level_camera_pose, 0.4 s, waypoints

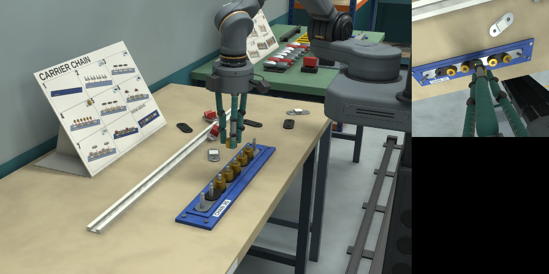R 66 519 1222, 0 100 1, -10 -1 100, 29. Base. Camera 1471, 0 39 92, 100 0 0
R517630556500600501490499600029 B500500500

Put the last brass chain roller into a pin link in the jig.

R504633522499600500490500600001
